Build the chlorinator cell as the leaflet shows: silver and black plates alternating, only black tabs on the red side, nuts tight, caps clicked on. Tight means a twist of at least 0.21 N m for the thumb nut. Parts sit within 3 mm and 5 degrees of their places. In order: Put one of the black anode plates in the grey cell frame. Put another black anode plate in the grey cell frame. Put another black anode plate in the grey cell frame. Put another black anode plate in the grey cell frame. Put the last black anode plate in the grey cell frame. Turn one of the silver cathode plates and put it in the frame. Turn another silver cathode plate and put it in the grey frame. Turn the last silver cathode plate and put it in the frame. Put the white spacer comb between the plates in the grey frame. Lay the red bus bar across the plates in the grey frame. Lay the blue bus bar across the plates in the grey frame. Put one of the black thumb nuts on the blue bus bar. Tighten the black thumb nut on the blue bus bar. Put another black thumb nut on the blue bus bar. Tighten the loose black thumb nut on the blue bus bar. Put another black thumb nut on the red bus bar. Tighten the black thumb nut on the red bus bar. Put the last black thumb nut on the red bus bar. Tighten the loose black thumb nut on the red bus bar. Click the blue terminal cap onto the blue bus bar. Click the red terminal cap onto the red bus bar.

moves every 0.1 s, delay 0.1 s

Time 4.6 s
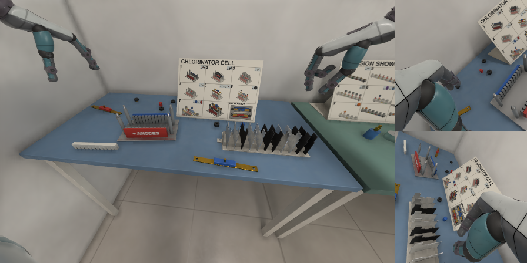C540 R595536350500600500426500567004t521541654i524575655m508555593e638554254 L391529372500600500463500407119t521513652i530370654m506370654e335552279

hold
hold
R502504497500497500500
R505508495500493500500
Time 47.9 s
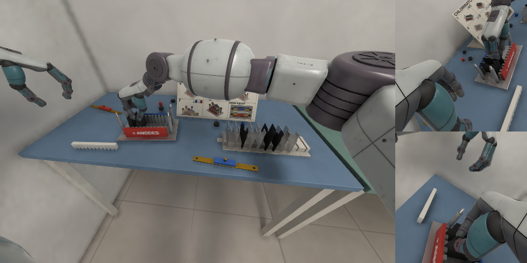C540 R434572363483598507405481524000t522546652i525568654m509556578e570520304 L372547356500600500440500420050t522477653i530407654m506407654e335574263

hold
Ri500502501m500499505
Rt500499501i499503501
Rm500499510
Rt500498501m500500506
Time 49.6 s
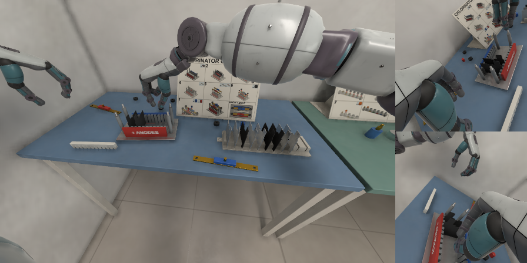C540 R463555358483598508405482526000t521544653i524572655m509554593e593512294 L372546355500600500440501420050t522477653i530407654m506407654e335574263

R553503490498501499500
R553502492498501499500e539505475
R552502492499501499500 Le500498499
R552501491499501499500
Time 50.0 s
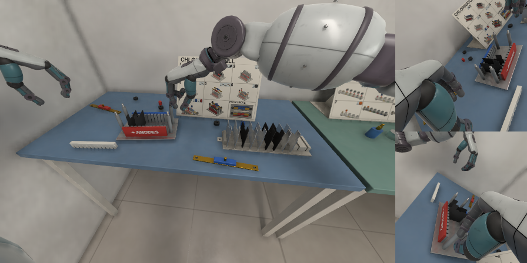C540 R485554354484598507406483528000t521544653i524572655m509554593e610512284 L372545355500600500440500420050t522477653i530407654m506407654e335573263

R552498490499501499500
R554503490498501499500
R554500492499502499500e532508469
R554500492
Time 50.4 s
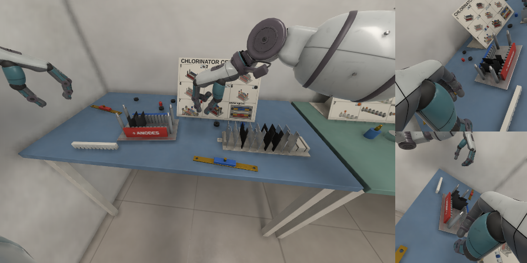C540 R507556351485599507406483530000t521544653i524572655m509554593e625518272 L372547356500600500440501420050t522477653i530407654m506407654e335574263

R554500491499501499500e528507468
R554500491
R554502490498501499500e524505467
R553502491498501499500
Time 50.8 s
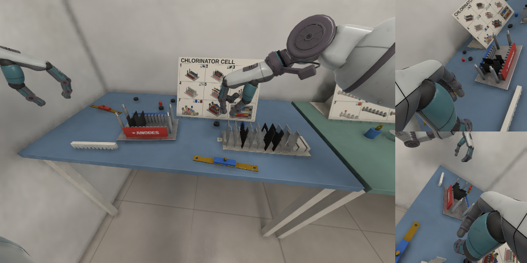C540 R529556347486599507406484531000t521544653i524572655m509554593e637521258 L372546356500600500440501420050t522477653i530407654m506407654e335574263

R553500492499502499500e520504468
R552501492
R552500492499501499500e516504470
R553501492499501499500
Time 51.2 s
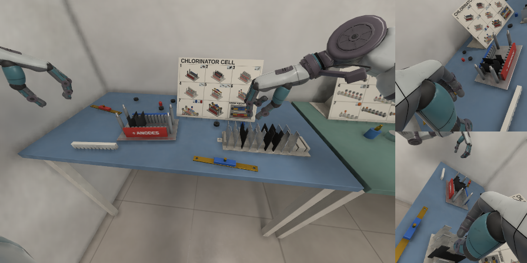C540 R551556343486599506407485534000t521544653i524572655m509554593e646524245 L372547356500600500440500420050t522477653i530407654m506407654e335574263

R554503492499501499500e514504471
R551510491498501499500
R545513493
R527518497499501500500e505507486
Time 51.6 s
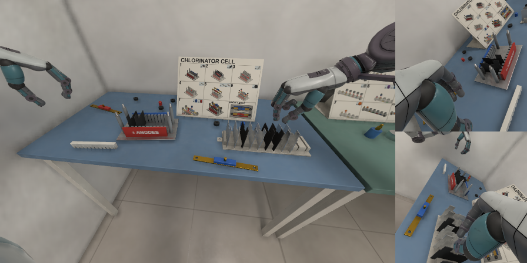C540 R572558339487599505407486535000t521544653i524572655m509554593e652526232 L372546355500600500440500420050t522477653i530407654m506407654e335574263

R510522500
R499515502500500499500
R499507501
R499500501
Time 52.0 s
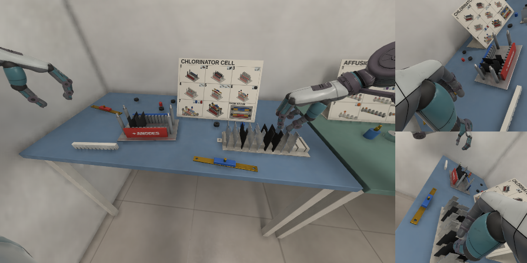C540 R577566339487599505408486536000t521544653i524572655m509554593e653531229 L372548356500600500440500420050t522477653i530407654m506407654e335575263

hold
R500500500
R500502500
R500505500
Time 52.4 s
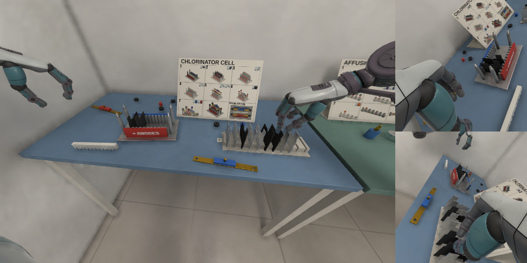C540 R577566339487599505408486536000t521544653i524572655m509554593e653530229 L372548356500600500440500420050t522477653i530407654m506407654e335575263

R499506499
R500506499
R500506500
R500506500
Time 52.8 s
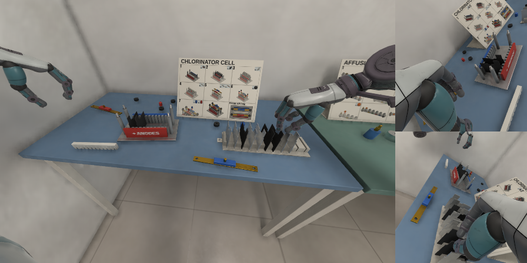C540 R577568339488599505408487536000t521544653i524572655m509554593e653531229 L372548356500600500440500420050t522477653i530407654m506407654e335574263

R500506500
R500505499
R500505499
R499505499
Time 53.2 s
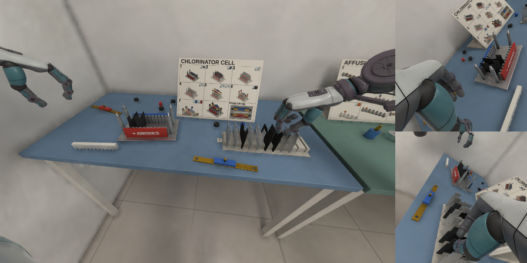C540 R577571339487599505408486536000t521544653i524572655m509554593e653533229 L372548356500600500440500420050t522477653i530407654m506407654e335574263

R499506500500501500500
R499506500
hold
hold
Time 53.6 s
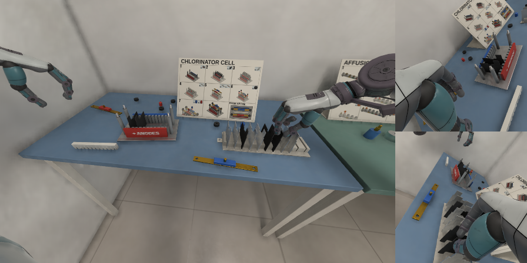C540 R576573339488599505408487536000t521544653i524572655m509554593e653534228 L372548356500600500440500420050t522477653i530407654m506407654e335574263

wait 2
Rt500501500i500499500
Rt500504500i500496500
hold
Rt500504500i500496500
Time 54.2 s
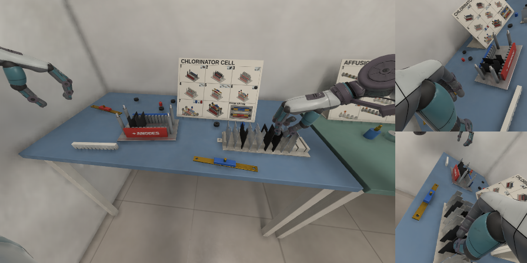C540 R576573339488599505408486536000t522546653i524570655m509554593e653534228 L372548356500600500440500420050t522477653i530407654m506407654e335574263

Rt500504500i501496500
Rt500499500i500499500
Rt501511496i502488495m500500498
Rt502523490i504477489m500499496
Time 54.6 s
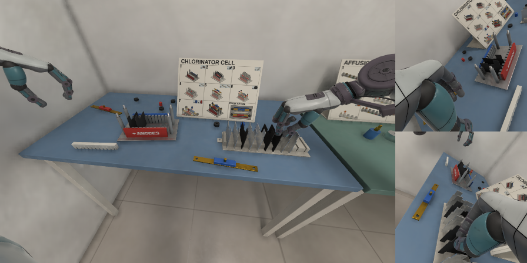C540 R576573339488599505408486536000t521548653i525568655m509554593e653534228 L372548356500600500440500420050t522477653i530407654m506407654e335575263

Rt504532485i506470484
Ri505471485m500500496
Rm500500496
Rm500500496
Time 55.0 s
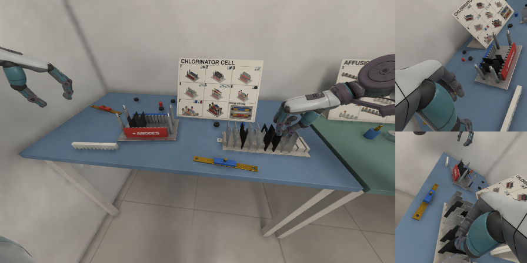C540 R576573339488599505408486536000t521551652i526565654m509554588e653534228 L372548356500600500440500420050t522477653i530407654m506407654e335574263

Rm500500496
hold
R500497500t506529487m500500496
R500494500e500494500
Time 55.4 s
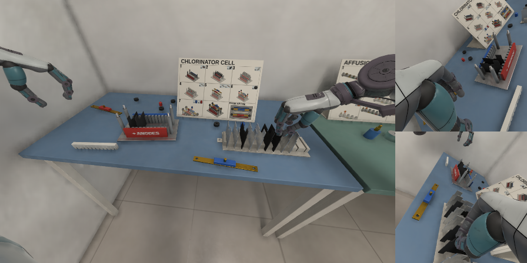C540 R576573339487599505408486536000t520551652i525565654m509554583e653534228 L372548356500600500440500420050t522477653i530407654m506407654e335574263

R500489500m500501497
R500486499
R500482499
R501477500m500501498
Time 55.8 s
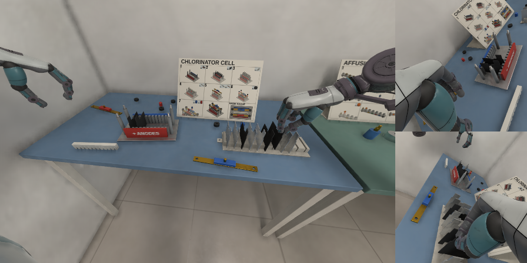C540 R576569339487599505408486536000t521551652i525565654m509555580e653532228 L372548356500600500440500420050t522477653i530407654m506407654e335575263

R500466500e499486503
R499457500
R497453500e497479506
R494454502
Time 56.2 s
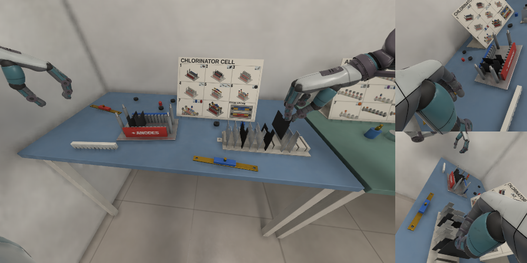C540 R576553338487599505408486537000t521551652i525565654m509556578e653526229 L372547355500600500440500420050t522477653i530407654m506407654e335574263

R483467503500499500500
R469479505e491488518
R459491507500499500500
R454495508501498501500e488491524
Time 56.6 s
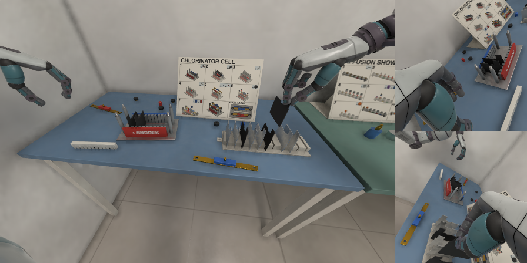C540 R568541340487599505408486536000t521551652i525565654m509556578e650520234 L372547356500600500440500420050t522477653i530407654m506407654e335575263

R453500509t507529487
R454498510
R454497509501499501500e484492527
R453498507501498501500
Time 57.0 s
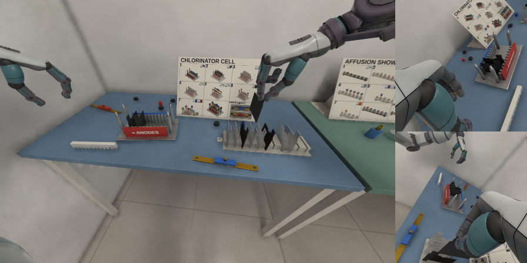C540 R548539344487599505407486534000t521551652i525565654m509556578e645516245 L372546355500600500440500420050t522477653i530407654m506407654e335574263

R453499507
R453499508501499501500e481492526
R455500508501499501500
R455498507501498501500
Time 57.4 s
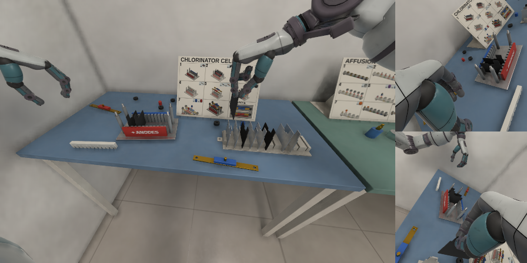C540 R529539347486599505406485532000t521551652i525565654m509556578e637513256 L372546355500600500440500420050t522477653i530407654m506407654e335573263

R455500507e477493526
R454499509501499501500
R454498508501499501500t508530486i506472486e475490525
R455500507501499501500
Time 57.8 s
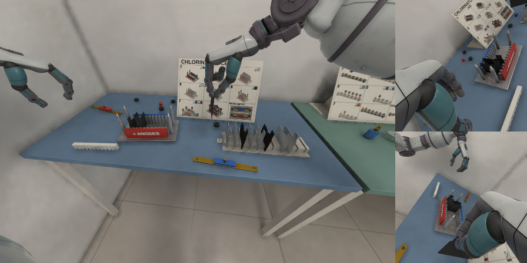C540 R510540351485599506406484530000t521551652i525565654m509556578e628511268 L372548356500600500440500420050t522477653i530407654m506407654e335575263

R455498507501499501500e473492523
R454499507501498501500
R454499507e470493523
R454497508501499501500
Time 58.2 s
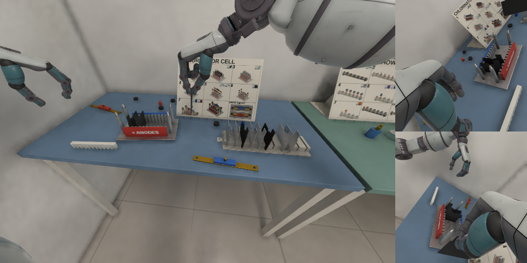C540 R491538353485599505405484527000t521551652i525565654m509556578e616507278 L372546355500600500440500420050t522477653i530407654m506407654e335574263

R453498507501499501500e467492521
R453500507501499501500 Le500502500
R452499509
R452496509502499501500
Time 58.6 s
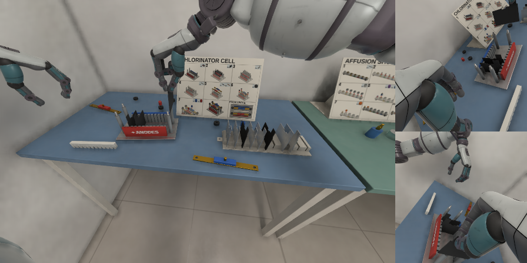C540 R472538356484599506405483526000t521551652i525565654m509556578e602504287 L372546355500600500440500420050t522477653i530407654m506407654e335574263

R453500508501498501500
R454499509e461499518
R455503509501499501500
R458508507e465500513
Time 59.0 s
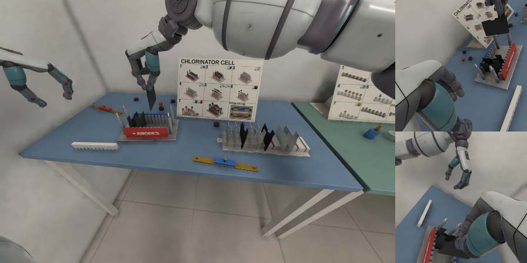C540 R453539361483598506405482524000t521551652i525565654m509556578e586505296 L372548356500600500440500420050t522477653i530407654m506407654e335575263

R472525505501499500500
R488536505e493516506
R499535503501500501500
R501527500
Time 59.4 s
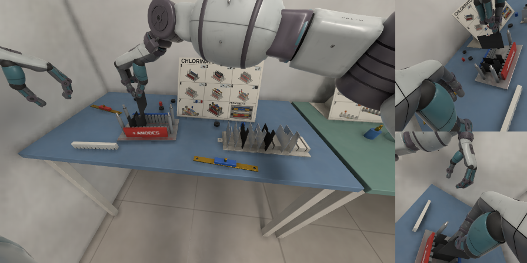C540 R443548363483598506404482523000t521551652i525565654m509556578e575507300 L372547356500600500440500420050t522477653i530407654m506407654e336575263

R500515498
hold
hold
Rt509530486
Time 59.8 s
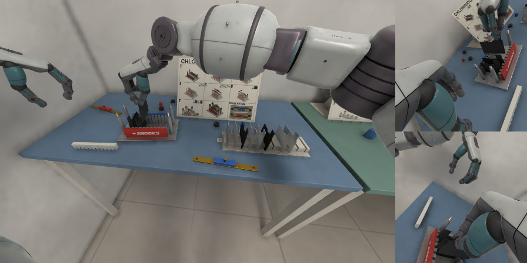C540 R442554363482598507404481523000t521551652i525565654m509556578e576511301 L372548356500600500440500420050t522477653i530407654m506407654e335575263

hold
hold
R500501500
R500503500500500499500
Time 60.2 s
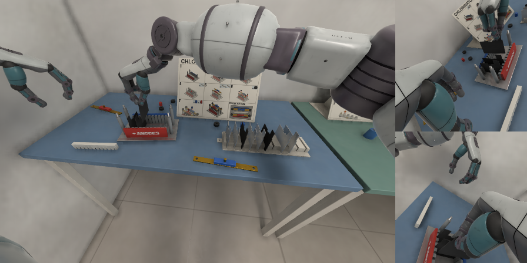C540 R443554363482598507404481523000t521551652i525565654m509556578e576511301 L372548356500600500440500420050t522477653i530407654m506407654e335575263

R501506500500501498500
R501507500e499494499
R500508500501501498500 Le500501501
R499507500
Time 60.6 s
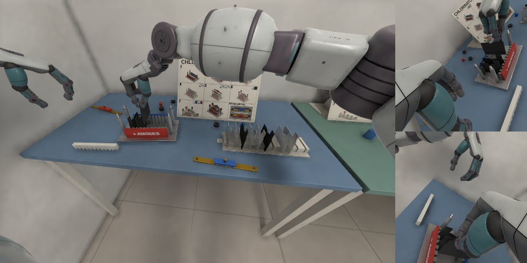C540 R443558363485599507404483524000t521551652i525565654m509556578e576512301 L372549356500600500440500420050t522477653i530407654m506407654e336576263

R500509500500501498500e499500500
R500502501 Le500498501
Re500496499
hold
